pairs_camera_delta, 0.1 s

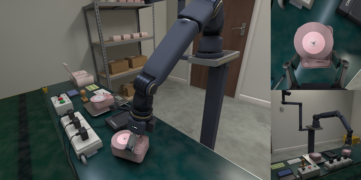R 0 185 488, -12 87 48, 40 -40 82, 85. Camera 407, -8 -91 -41

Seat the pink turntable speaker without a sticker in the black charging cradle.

position x=-2 y=-21 z=-10 rotation rx=+0.2 ry=+0.0 rz=+0.0 grip=-11
